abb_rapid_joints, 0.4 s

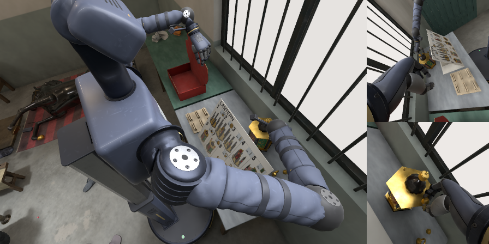R joints 63 41 -93 93 36 -46 57, 575 -152 953, -1 0 -100, 96 29 -1, 14, tips 14 33 124, 24 62 125, 7 62 125, -10 40 62, -21 39 56. L joints 83 71 -81 97 125 -75 -68, 471 296 1188, 0 -7 -100, -1 100 -7, 7, tips 16 -31 125, 16 -62 126, 7 -44 74, -10 -40 66, -21 -39 59. Torso joints 874. Base. Camera 52 -373 1733, 21 57 -79, 85 -51 -14
T_ROB_R: MoveAbsJ [63.4,41.2,-93.0,93.3,35.9,-46.1,57.1], vmax, fine, tool0;
T_ROB_R: g_MoveTo 14.2;
T_ROB_R: Set_thumb [14.3,32.6,124.0];
T_ROB_R: Set_index [24.2,62.0,125.4];
T_ROB_R: Set_middle [6.8,61.5,125.4];
T_ROB_R: Set_ring [-9.8,40.3,62.1];
T_ROB_R: Set_little [-20.8,39.4,56.3];
T_ROB_L: MoveAbsJ [83.2,70.8,-81.3,96.8,125.5,-75.2,-68.2], vmax, fine, tool0;
T_ROB_L: g_MoveTo 6.8;
T_ROB_L: Set_thumb [15.5,-31.0,124.6];
T_ROB_L: Set_index [15.9,-61.9,125.8];
T_ROB_L: Set_middle [6.7,-43.7,74.4];
T_ROB_L: Set_ring [-9.7,-40.0,66.0];
T_ROB_L: Set_little [-21.5,-39.2,59.5];
Set_torso [873.8];
Set_base [0.0,0.0,0.0];

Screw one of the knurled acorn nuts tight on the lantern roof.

T_ROB_R: MoveAbsJ [57.1,30.4,-84.6,90.8,23.7,-80.9,95.7], vmax, fine, tool0;
T_ROB_R: g_MoveTo 0.5;
T_ROB_R: Set_thumb [16.7,46.0,120.0];
T_ROB_R: Set_index [22.2,54.4,123.3];
T_ROB_R: Set_middle [5.7,54.9,122.4];
T_ROB_R: Set_ring [-9.7,40.8,57.9];
T_ROB_R: Set_little [-20.8,39.7,53.5];
T_ROB_L: MoveAbsJ [83.2,70.8,-81.4,96.7,125.4,-75.1,-68.2], vmax, fine, tool0;
T_ROB_L: g_MoveTo 6.4;
T_ROB_L: Set_thumb [15.7,-30.1,124.7];
T_ROB_L: Set_index [16.5,-62.7,125.8];
T_ROB_L: Set_middle [6.6,-43.8,73.7];
T_ROB_L: Set_ring [-9.8,-40.0,65.6];
T_ROB_L: Set_little [-20.9,-39.4,58.9];
